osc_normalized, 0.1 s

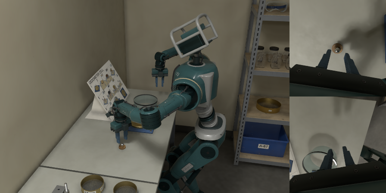R 311 -268 131, 0 1 -100, -92 -39 -1, 30. L 361 336 57, -1 0 -100, -49 -87 1, 41. Base. Camera -175 1576 989, 28 -85 -45, -95 -30 -1

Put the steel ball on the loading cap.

[0.000, 0.000, 0.000, 0.000, 0.000, 0.000, 0.46, 0.001, -0.002, -0.055, 0.000, 0.000, 0.000, 0.26, 0.000, 0.000, 0.000]
